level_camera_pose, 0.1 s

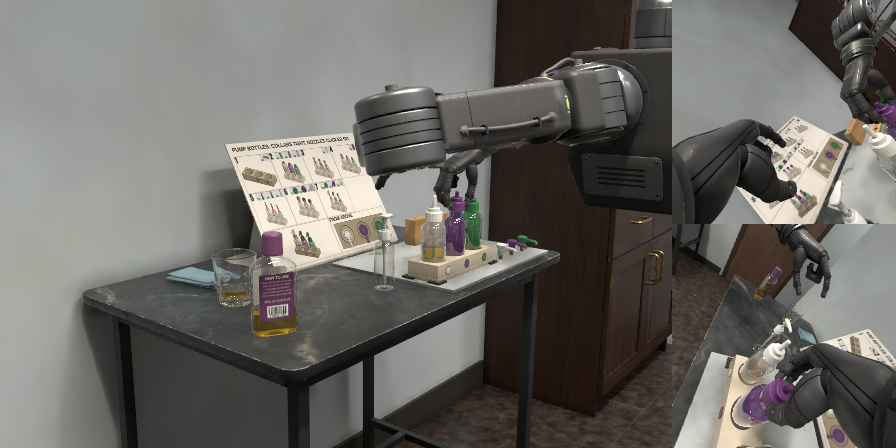R 244 244 1400, -5 100 1, -95 -5 -31, 29, tips 12 17 105, 20 58 106, 5 59 106, -8 34 54, -18 34 48. L 82 175 1279, -7 77 64, 8 64 -76, 25, tips 6 -21 104, 17 -79 105, 5 -37 53, -9 -36 47, -18 -35 42. Base. Camera 397, 0 20 98, 100 1 0
R561561600495600501405495469029t500500500i500500500m500500500r500500500l500500500 L520544570493577564508564424025t500500500i500500500m500500500r500500500l500500500 B500500500

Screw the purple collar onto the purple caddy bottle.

R562561602494600496405493468014t500504500i500498499m500498499l500500499 Lr500501500
